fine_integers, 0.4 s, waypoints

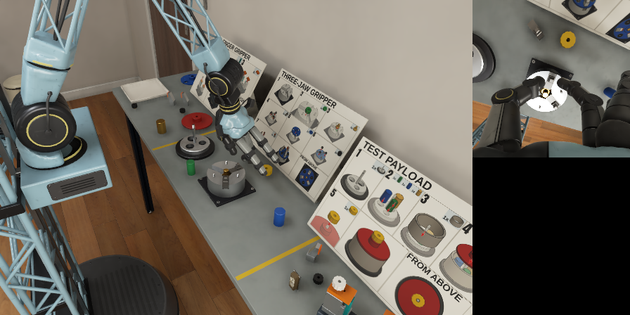R 565 -115 121, 19 5 -98, 37 -93 2, 22, tips 0 -24 176, 30 125 157, 0 22 178, -30 124 157. Camera 157 -909 784, 36 71 -61, 90 -45 0
56459,-11507,12084,-30531,-5914,-3022,2218,0,-2397,17563,3035,12470,15693,0,2151,17841,-3034,12408,15711

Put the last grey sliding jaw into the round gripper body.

57490,-10715,12298,-27907,-12853,-2380,2240,0,-2411,17557,3034,12380,15744,0,2162,17836,-3034,12426,15695
